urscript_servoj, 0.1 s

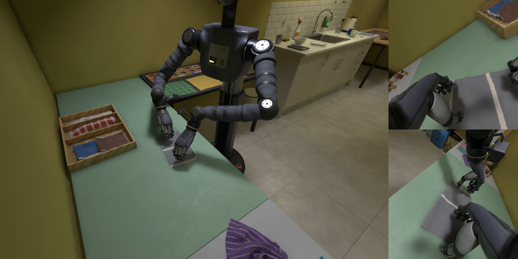R joints 26 31 -44 103 52 -68 -20, 464 -82 42, -3 -4 -100, 44 90 -5, 70, tips 15 4 124, 21 89 126, 4 89 125, -13 90 121, -27 88 109. L joints 59 33 -91 99 22 -68 84, 543 92 39, 2 -2 -100, -100 -1 -2, 54, tips 15 -12 124, 21 -81 125, 4 -82 125, -13 -81 121, -27 -84 110. Torso joints 757. Base. Camera 1058 568 732, -63 -48 -61, -62 78 2
servoj([0.4597, 0.5412, -0.7710, 1.8017, 0.9113, -1.1860, -0.3482]) # right
rq_move(70) # right
set_thumb([0.015, 0.004, 0.124]) # right
set_index([0.021, 0.089, 0.126]) # right
set_middle([0.004, 0.089, 0.125]) # right
set_ring([-0.013, 0.090, 0.121]) # right
set_little([-0.027, 0.088, 0.109]) # right
servoj([1.0373, 0.5695, -1.5955, 1.7362, 0.3908, -1.1804, 1.4614]) # left
rq_move(111) # left
set_thumb([0.015, -0.012, 0.124]) # left
set_index([0.021, -0.081, 0.125]) # left
set_middle([0.004, -0.082, 0.125]) # left
set_ring([-0.013, -0.081, 0.121]) # left
set_little([-0.027, -0.084, 0.110]) # left
set_torso([0.757])
set_base([0.000, 0.000, 0.0000])

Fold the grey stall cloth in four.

servoj([0.4583, 0.5448, -0.7742, 1.8009, 0.9205, -1.1777, -0.3716]) # right
rq_move(68) # right
set_index([0.021, 0.090, 0.125]) # right
set_little([-0.027, 0.091, 0.109]) # right
servoj([1.0283, 0.5733, -1.5939, 1.7428, 0.3807, -1.1858, 1.4746]) # left
set_index([0.021, -0.082, 0.125]) # left
set_base([0.000, 0.000, -0.0003])
